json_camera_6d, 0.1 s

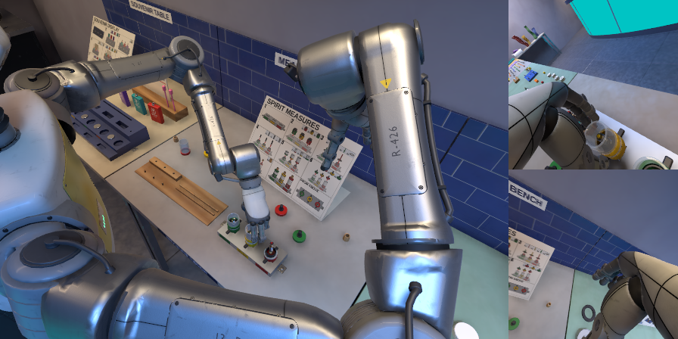R 184 -35 583, -1 70 72, 87 -35 35, 104, tips 9 -10 133, 25 112 135, 7 113 135, -11 113 131. L -5 185 928, -2 69 72, -36 -68 64, 52, tips 13 -17 134, 25 -85 135, 7 -85 135, -11 -44 71. Base. Camera 892, 1 -70 -72
{"right": {"position": [0.184, -0.035, 0.583], "rotation": [-0.492, -0.628, 0.602, 0.870, -0.347, 0.349], "gripper": 0.104, "thumb": [0.009, -0.010, 0.133], "index": [0.025, 0.112, 0.135], "middle": [0.007, 0.113, 0.135], "ring": [-0.011, 0.113, 0.131]}, "left": {"position": [-0.005, 0.185, 0.928], "rotation": [-0.932, 0.250, -0.261, -0.361, -0.679, 0.639], "gripper": 0.052, "thumb": [0.013, -0.017, 0.134], "index": [0.025, -0.085, 0.135], "middle": [0.007, -0.085, 0.135], "ring": [-0.011, -0.044, 0.071]}, "base": [0.000, 0.000, 0.000]}

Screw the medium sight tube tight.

{"right": {"position": [0.182, -0.038, 0.585], "rotation": [-0.492, -0.627, 0.604, 0.870, -0.348, 0.349], "gripper": 0.104, "thumb": [0.009, -0.010, 0.133], "index": [0.025, 0.112, 0.135], "middle": [0.007, 0.113, 0.135], "ring": [-0.011, 0.113, 0.131]}, "left": {"position": [-0.007, 0.185, 0.929], "rotation": [-0.750, 0.472, -0.463, -0.661, -0.543, 0.517], "gripper": 0.052, "thumb": [0.013, -0.017, 0.134], "index": [0.025, -0.085, 0.135], "middle": [0.007, -0.085, 0.135], "ring": [-0.011, -0.044, 0.071]}, "base": [0.000, 0.000, -0.001]}
